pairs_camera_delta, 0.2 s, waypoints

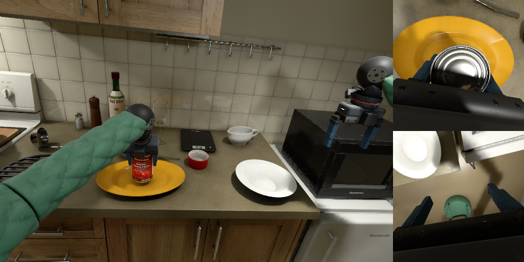R 452 37 665, -10 90 43, 99 5 12, 110. L -191 109 781, -13 69 71, 99 6 12, 75. Camera 538, 10 -90 -43

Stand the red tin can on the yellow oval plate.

R: position x=+0 y=+0 z=+0 rotation rx=+0.1 ry=+0.0 rz=+0.1 | L: position x=+1 y=-2 z=-1 rotation rx=+0.1 ry=+0.0 rz=+0.1 grip=-15
